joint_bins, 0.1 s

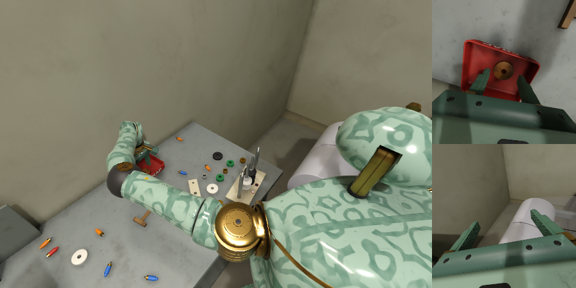R joints 26 4 13 144 148 106 145, 520 -341 1007, 92 -20 -34, -21 -98 2, 110. L joints 106 63 -111 60 -107 90 -156, 539 559 847, 0 1 -100, -82 57 0, 59. Torso joints 241. Base. Camera -115 312 1594, 72 -8 -69, -11 -99 1

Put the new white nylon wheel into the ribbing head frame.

128 128 128 128 128 127 128 255 142 137 117 138 127 132 138 136 128 128 128 128
